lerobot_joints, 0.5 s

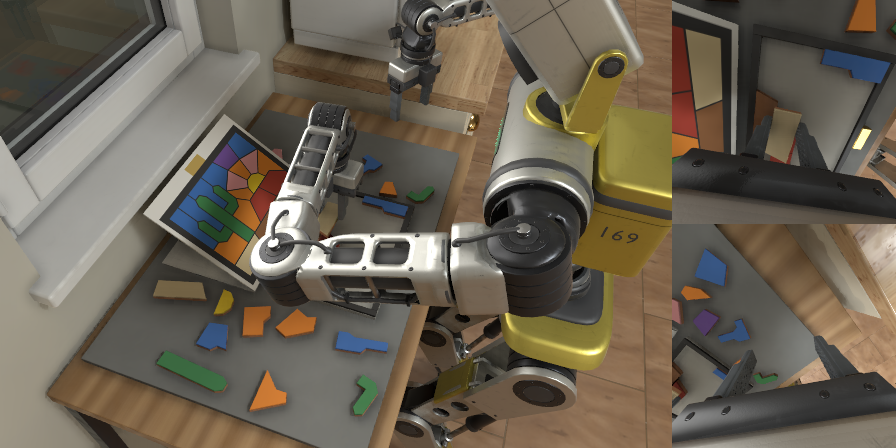R joints 66 87 -69 132 -93 88 -105, 300 -329 136, 0 0 -100, -50 -87 0, 81. L joints 72 10 -84 96 -107 95 -8, 376 -32 79, -1 0 -100, -100 5 1, 34. Torso joints 408. Base. Camera 132 637 839, 22 -63 -75, -94 -33 0
{"right_j1.pos": 65.9, "right_j2.pos": 87.3, "right_j3.pos": -69.5, "right_j4.pos": 132.4, "right_j5.pos": -93.0, "right_j6.pos": 88.2, "right_j7.pos": -105.0, "right_grip.pos": 74, "left_j1.pos": 71.6, "left_j2.pos": 9.6, "left_j3.pos": -83.8, "left_j4.pos": 96.0, "left_j5.pos": -107.2, "left_j6.pos": 94.9, "left_j7.pos": -8.3, "left_grip.pos": 31, "t1.pos": 408.3, "forward.pos": 0.0, "left.pos": 0.0, "turn_left.pos": 0.0}

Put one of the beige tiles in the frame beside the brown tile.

{"right_j1.pos": 65.9, "right_j2.pos": 87.2, "right_j3.pos": -69.5, "right_j4.pos": 132.4, "right_j5.pos": -93.0, "right_j6.pos": 88.2, "right_j7.pos": -104.9, "right_grip.pos": 74, "left_j1.pos": 71.1, "left_j2.pos": -5.3, "left_j3.pos": -85.7, "left_j4.pos": 75.6, "left_j5.pos": -109.4, "left_j6.pos": 91.1, "left_j7.pos": -10.2, "left_grip.pos": 29, "t1.pos": 408.3, "forward.pos": -0.1, "left.pos": 0.0, "turn_left.pos": 0.0}
